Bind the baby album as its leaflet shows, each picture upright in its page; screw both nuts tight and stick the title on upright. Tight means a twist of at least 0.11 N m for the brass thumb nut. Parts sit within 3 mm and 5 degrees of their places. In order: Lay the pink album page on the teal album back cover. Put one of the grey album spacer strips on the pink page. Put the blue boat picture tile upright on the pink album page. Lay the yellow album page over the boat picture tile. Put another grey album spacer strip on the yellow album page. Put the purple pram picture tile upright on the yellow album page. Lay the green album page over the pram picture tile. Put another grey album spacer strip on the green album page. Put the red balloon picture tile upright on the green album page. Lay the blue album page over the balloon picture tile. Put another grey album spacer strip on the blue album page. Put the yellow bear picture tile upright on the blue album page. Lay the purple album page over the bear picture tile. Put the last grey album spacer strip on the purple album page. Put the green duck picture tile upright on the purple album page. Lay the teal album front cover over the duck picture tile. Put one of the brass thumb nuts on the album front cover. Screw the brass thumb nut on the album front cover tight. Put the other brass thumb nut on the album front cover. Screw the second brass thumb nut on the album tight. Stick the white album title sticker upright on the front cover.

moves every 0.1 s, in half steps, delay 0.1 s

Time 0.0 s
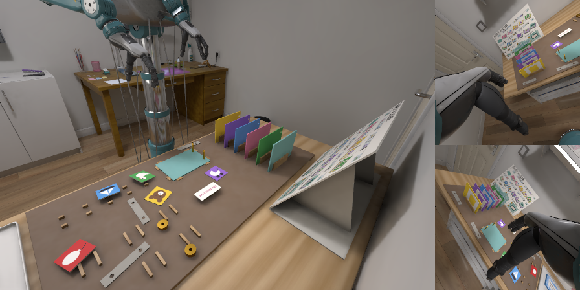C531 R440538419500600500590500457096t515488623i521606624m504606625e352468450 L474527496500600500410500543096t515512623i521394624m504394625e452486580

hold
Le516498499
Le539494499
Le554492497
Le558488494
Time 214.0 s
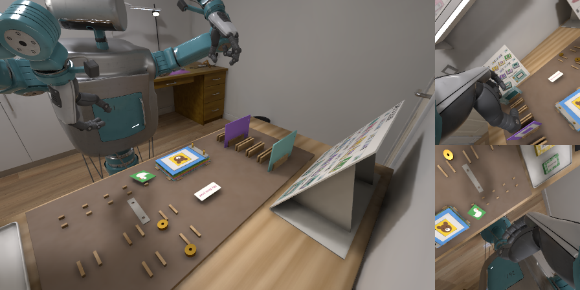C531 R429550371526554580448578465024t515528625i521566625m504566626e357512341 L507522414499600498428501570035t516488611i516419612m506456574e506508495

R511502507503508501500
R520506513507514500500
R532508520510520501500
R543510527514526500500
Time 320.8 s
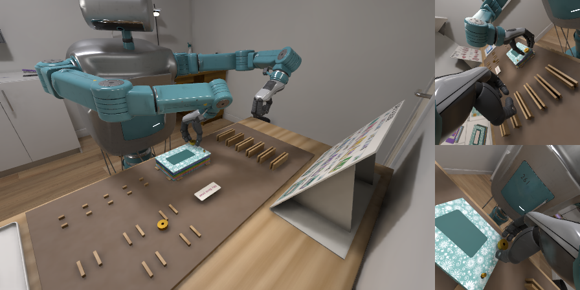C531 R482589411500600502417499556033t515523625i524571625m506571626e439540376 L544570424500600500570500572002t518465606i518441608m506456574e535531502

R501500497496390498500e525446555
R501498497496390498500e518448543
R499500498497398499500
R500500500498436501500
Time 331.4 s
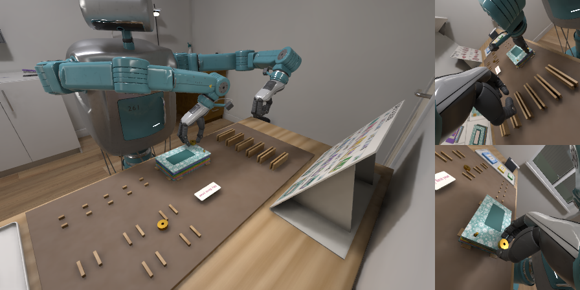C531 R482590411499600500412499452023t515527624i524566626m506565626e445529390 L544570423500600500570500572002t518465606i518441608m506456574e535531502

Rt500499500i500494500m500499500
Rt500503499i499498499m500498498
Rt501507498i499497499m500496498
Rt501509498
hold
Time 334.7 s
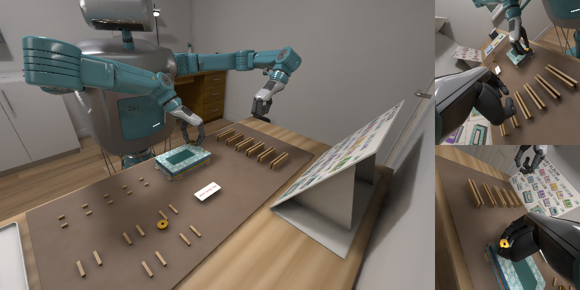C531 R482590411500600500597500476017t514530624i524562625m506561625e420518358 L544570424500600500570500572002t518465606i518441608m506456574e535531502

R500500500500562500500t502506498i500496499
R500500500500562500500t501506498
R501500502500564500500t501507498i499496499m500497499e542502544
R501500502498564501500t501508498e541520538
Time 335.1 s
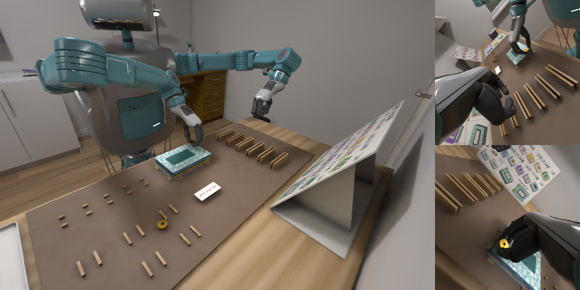C531 R482590411500600501572500430017t514529624i524562625m507562625e429518366 L544570423500600500570500572002t518465606i518441608m506456574e535531502

R501500502498562501500t502509498i499496499m499496499e538550530
R500500500500562500500t502510498i499495499m500496498e532560525
R500500500500562500500t503510498
R500500500500562500500
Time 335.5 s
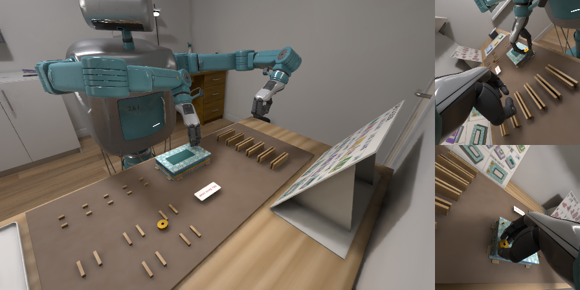C531 R482590411500600500532500405017t514530624i524562625m506562625e436526373 L544570423500600500570500572002t518465606i518441608m506456574e535531502

R501500502500562500500
R501500502500562500500e521510534
R500500500500562500500e518492533
R500500500498562501500e516486533
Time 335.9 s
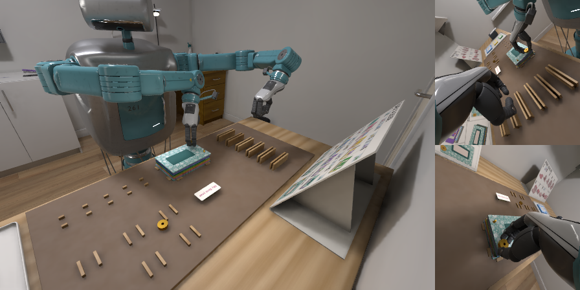C531 R482590411500600500492500400017t514530624i524562626m507562625e441531380 L544570423500600500570500572002t518465606i518441608m506456574e535531502

R500500500500562500500e514490529
R500500500500548500500e508492521
R500500500500524500500
Rt502507498
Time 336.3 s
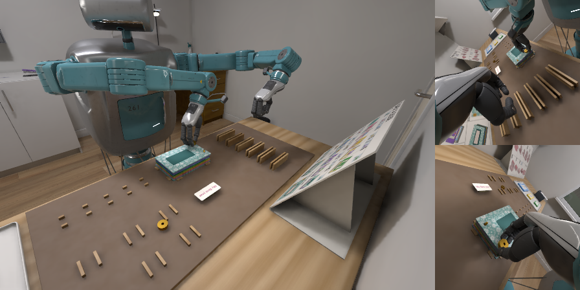C531 R482590411500600500449500414017t515530624i524562626m507562625e444529386 L544570424500600500570500572002t518465606i518441608m506456574e535531502

Rt502506498i499496498m500497499
hold
R500500500500496500500t501503499i499498499m500499499
R500500500500492500500t500501500i500500501m500499500
R500500500500482500500t500499500i500501500m500501500
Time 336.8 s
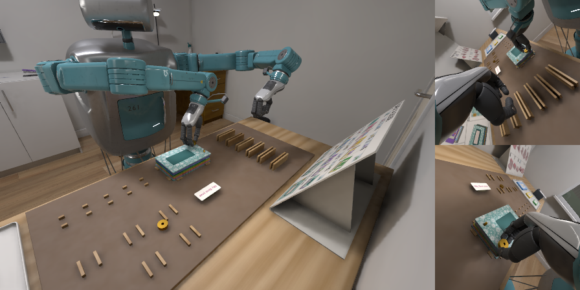C531 R482590411500600500449500414017t515530624i524562625m507562625e444529386 L544570423500600500570500572002t518465606i518441608m506456574e535531502

R500500500500468500500t500499500i500501500m500502500
R502500499500444500500t500498500i500502500m500503500
R502500499500416500500t500497500i500503500m500503500e480498461
R500500500500398500500t500493500i500508500m500508500e470508445
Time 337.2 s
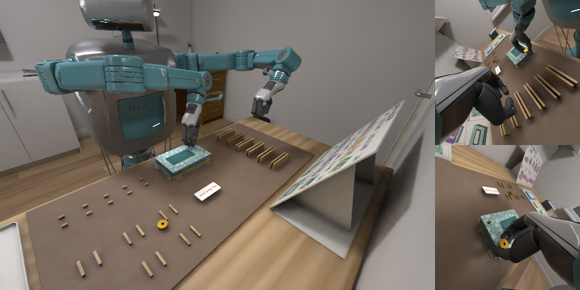C531 R482590411500600500473500404021t515528624i524564625m507564625e442527384 L544570424500600500570500572002t518465606i518441608m506456574e535531502

R500500500502392499500i500506500m500506500e461512435
R500500500502392499500t500497500
R500500500500392500500
R500500500500392500500e433502427
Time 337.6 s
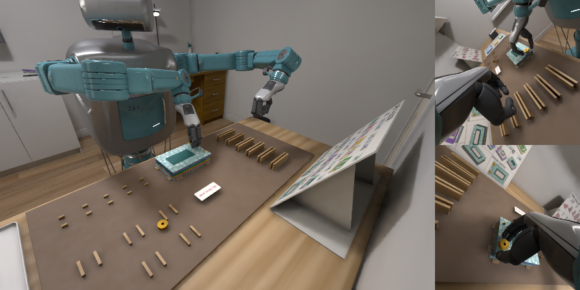C531 R482590411500600500548500413034t515522624i524571626m507571625e435528371 L544570424500600500570500572002t518465606i518441608m506456574e535531502

R497500499501392502500
R499500498501392502500
R499502498501390502500e423500445
R502502499502396499500
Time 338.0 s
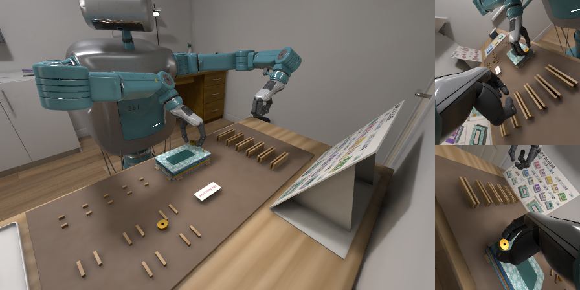C531 R482590411499600499597501475033t515522624i524571626m507571625e420528356 L544570423500600500570500572002t518465606i518441608m506456574e535531502

R502500499503410501500
R501500497503418501500
R503498498503422501500
R503498498503424501500
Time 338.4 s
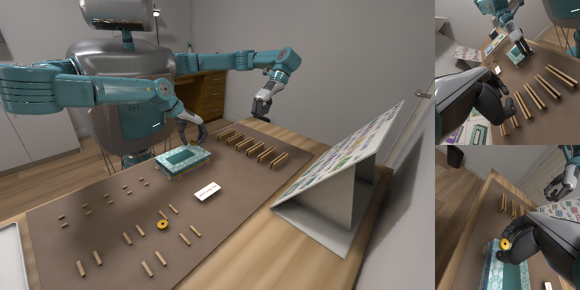C531 R481590411499600499590501543033t515522624i524571626m507571625e410528350 L544570424500600500570500572002t518465606i518441608m506456574e535531502

R503500501502420499500e513562501
R500500500502414499500e525578510
R500502500500406500500
R500500500500398500500
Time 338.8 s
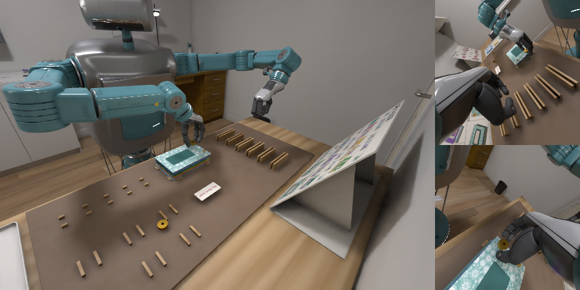C531 R482590411500600500551500586033t515522624i524571626m507571625e412538350 L544570423500600500570500572002t518465606i518441608m506456574e535531502

R501500502500392500500
R501500502500390500500e582504567
R500500500497390499500
R500500500497390499500e574476581
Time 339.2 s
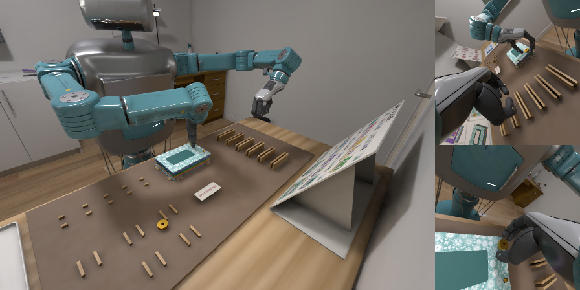C531 R482590411500600501476499597033t515522624i524571626m507571625e427544361 L544570423500600500570500572002t518465606i518441608m506456574e535531502

R500500500497390499500e568466585
R500500500497390499500
R502500499496390500500e543476577
R501502497494390499500e532458563
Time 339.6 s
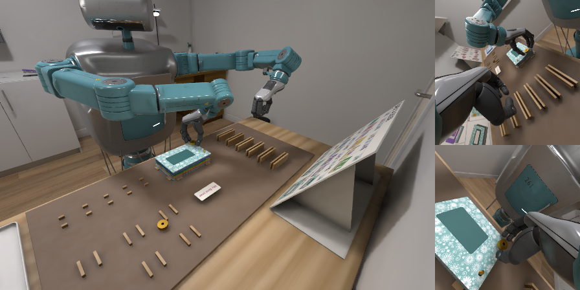C531 R482590411500600502418499558033t515522624i524571626m507571625e440540378 L544570424500600500570500572002t518465606i518441608m506456574e535531502

R501500497496390498500e522446550
R499498498497390499500e512452535
R500498500497410499500
R502500499498452501500
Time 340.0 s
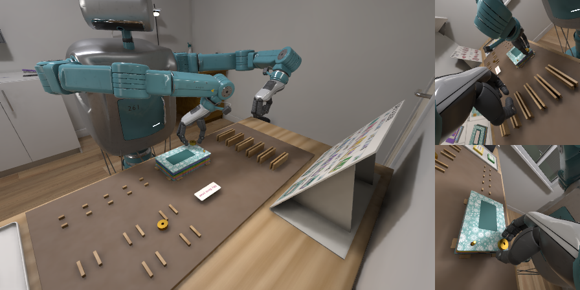C531 R482590411500600501404500470033t515522624i524571626m507571625e445531389 L544570424500600500570500572002t518465606i518441608m506456574e535531502

hold
hold
hold
Rt500505500i500494500m500495500
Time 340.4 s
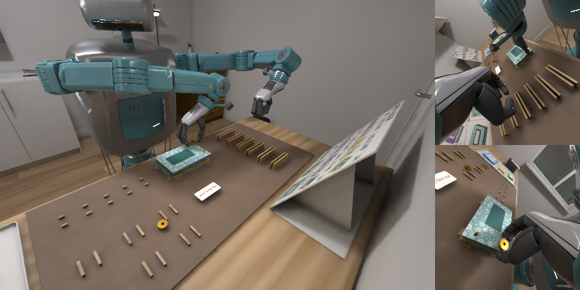C531 R482590411499600500413499451033t515522624i524571626m507571625e445529390 L544570423500600500570500572002t518465606i518441608m506456574e535531502

hold
Ri500494500m500495500
Rt500504500i500494500m500495500
Rt500503500i500494500m500495500
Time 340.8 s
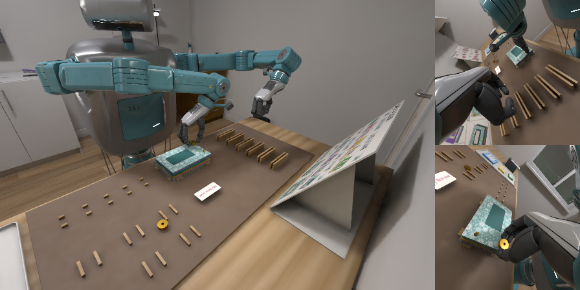C531 R482590411499600500413499451023t515527624i524565626m507566625e445529390 L544570423500600500570500572002t518465606i518441608m506456574e535531502

Rt500503500i500494500m500495500
Rt500499500i499498499m500499499
Rt500504499i499497499m500498499
Rt501508498i499496498m499497498
Rt501510497i499494498m499495498
R500500500502506499500t501509498
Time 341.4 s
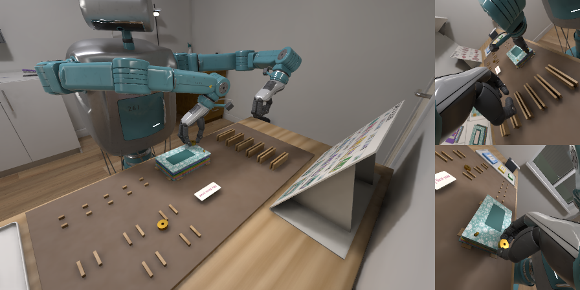C531 R482590411499600500413499451018t515529624i524561626m507563625e445529390 L544570423500600500570500572002t518465606i518441608m506456574e535531502

R500500500500516500500t501509498i499494498m500495498
R500500500500538500500
R501500502499572498500
R500500500499598498500
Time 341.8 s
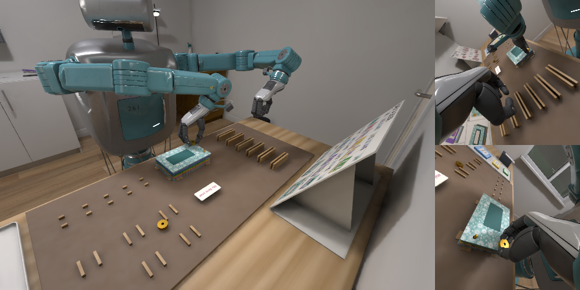C531 R482590411499600500407500464017t515530624i524561625m506563625e445531389 L544570424500600500570500572002t518465606i518441608m506456574e535531502

R500500500500606500500
R500500500501606502500e474512448
R500500500500606500500
R500500500500608500500e451520422
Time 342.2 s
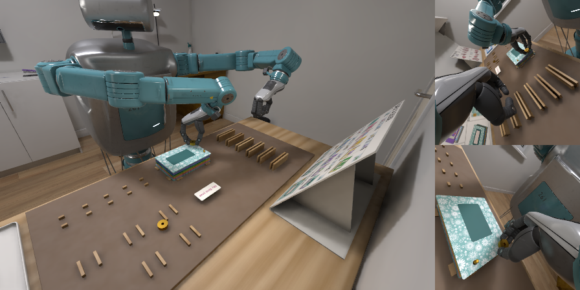C531 R482590411500600500407500537017t515530624i524561625m506563625e442535381 L544570423500600500570500572002t518465606i518441608m506456574e535531502

R500500500500608500500
R500500500500608500500
R502500499502608499500e426492424
R502500499502608499500
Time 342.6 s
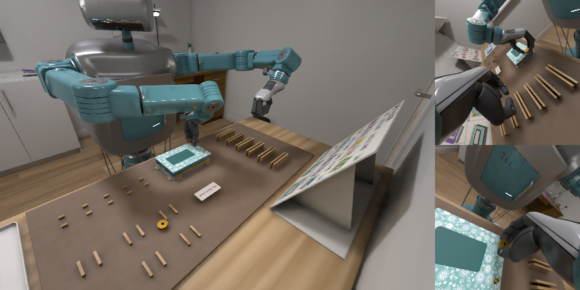C531 R482590411499600499462501593017t515530624i524561625m506563625e430538364 L544570423500600500570500572002t518465606i518441608m506456574e535531502

R502500499500606500500
R500500500499600498500e438452461
R500500500501590497500
R501500497501582497500e469420496
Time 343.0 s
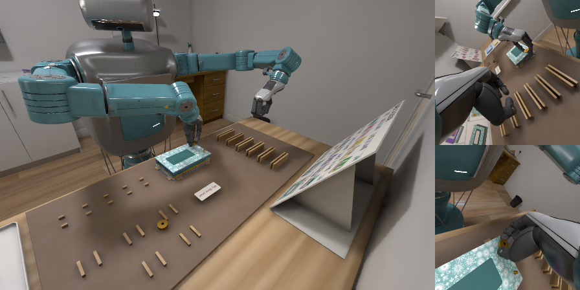C531 R482590411499600499538501592017t515530624i525561625m506562625e415531352 L544570423500600500570500572002t518465606i518441608m506456574e535531502

R501500497500572500500
R500500500500564500500
R499502498500560500500e501458516
R499502498500560500500
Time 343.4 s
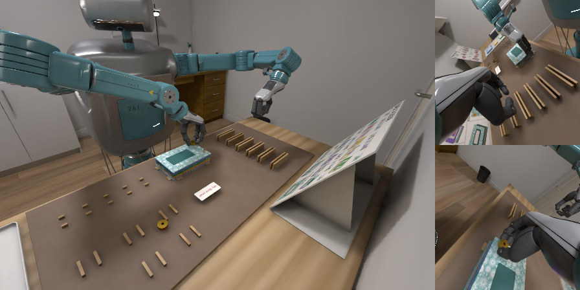C531 R482590411500600500581500559017t515530624i525560625m506562625e412514354 L544570424500600500570500572002t518465606i518441608m506456574e535531502

R499502498500562500500
R500500500500564500500
R502500499500566500500
R502500499500564500500
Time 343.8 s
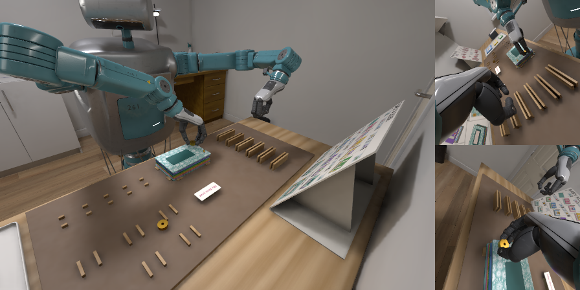C531 R482590411499600500598501518016t515530624i525560625m506562625e413514355 L544570424500600500570500572002t518465606i518441608m506456574e535530502

R500500500500564500500
R500500500500564500500e541496531
R500500500500564500500
R500500500498562501500
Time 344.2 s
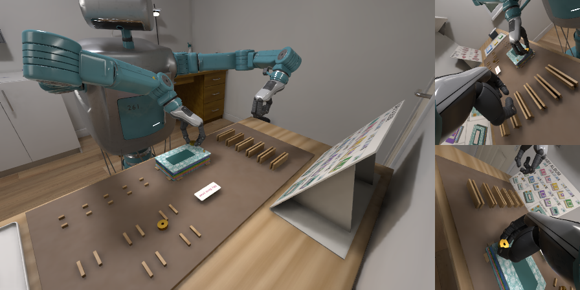C531 R482590411500600501596501471016t515530624i524560625m506562625e421515360 L544570423500600500570500572002t518465606i518441608m506456574e535531502

R500500500498562501500e545498545
R500500500499564498500
R500500500499564498500e539520537
R500500500500562500500e538552526
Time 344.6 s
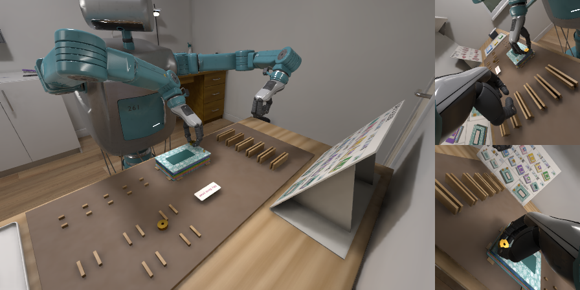C531 R482590411500600500572500430016t515530624i524560625m506562625e430515369 L544570424500600500570500572002t518465606i518441608m506456574e535531502

R501500502500562500500e535578518
R500500500498562501500e531570523
R500500500498562501500
R500500500500562500500t502508498i499496499m500497499
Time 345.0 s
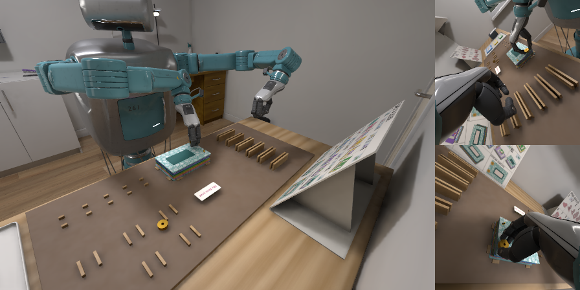C531 R482590411500600500532500405016t514530624i524560625m506562625e437528374 L544570423500600500570500572002t518465606i518441608m506456574e535531502

R500500500500562500500t502509498i498495499m500496499e523514533
R500500500500562500500t502510497e520490535
R500500500498562501500e517482534
R498500501500562500500e515486531
